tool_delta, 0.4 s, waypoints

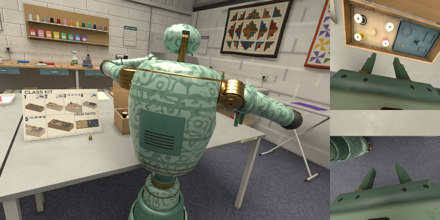R 493 376 1034, 1 100 -1, 73 0 68, 55. L -79 283 1255, 1 100 1, 86 -1 50, 49. Base. Camera 1368, 3 31 95, 99 -10 0

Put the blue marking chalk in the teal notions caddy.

R500500500500500500500 L514347462501499500501 B500500500
